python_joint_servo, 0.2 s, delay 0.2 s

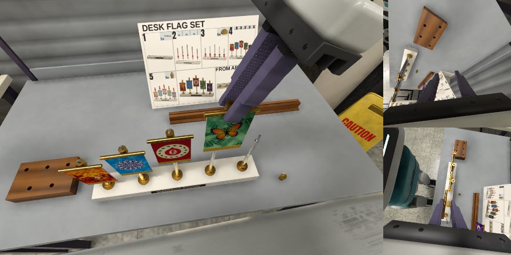R joints 133 52 -101 126 -50 75 -16, 311 -104 344, 1 34 -94, 100 -4 0, 22. L joints 84 93 -78 97 123 -68 -51, 462 411 263, 42 -53 -74, 78 62 0, 51. Torso joints 354. Base. Head -10 55. Camera 141 -12 552, 56 -10 -82, -17 -99 0
right.servo_j([2.322, 0.903, -1.763, 2.198, -0.869, 1.301, -0.275])
right.gripper.move(0.022)
left.servo_j([1.468, 1.617, -1.357, 1.698, 2.148, -1.188, -0.896])
left.gripper.move(0.051)
torso.move(0.354)
base.move(0.000, 0.000, 0.000)
head.move(-0.172, 0.960)

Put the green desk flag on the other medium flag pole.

right.servo_j([2.213, 0.903, -1.887, 2.269, -1.049, 1.147, -0.275])
right.gripper.move(0.000)
left.servo_j([1.469, 1.618, -1.356, 1.698, 2.147, -1.189, -0.895])
